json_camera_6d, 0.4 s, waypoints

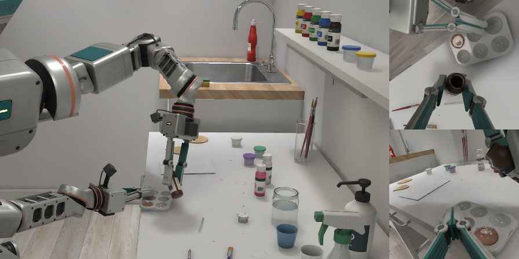R -136 182 1569, 70 -1 71, 70 23 -68, 0. L -60 138 1484, -14 99 -6, 63 14 76, 31. Camera 672, 2 -95 -30
{"right": {"position": [-0.136, 0.182, 1.569], "rotation": [0.158, -0.972, -0.172, 0.696, 0.234, -0.679], "gripper": 0.000}, "left": {"position": [-0.060, 0.138, 1.484], "rotation": [-0.761, -0.074, 0.645, 0.633, 0.136, 0.762], "gripper": 0.031}}

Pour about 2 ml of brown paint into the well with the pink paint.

{"right": {"position": [-0.135, 0.185, 1.570], "rotation": [0.164, -0.972, -0.166, 0.696, 0.233, -0.679], "gripper": 0.000}, "left": {"position": [-0.010, 0.124, 1.484], "rotation": [-0.552, -0.084, 0.829, 0.834, -0.040, 0.551], "gripper": 0.000}}
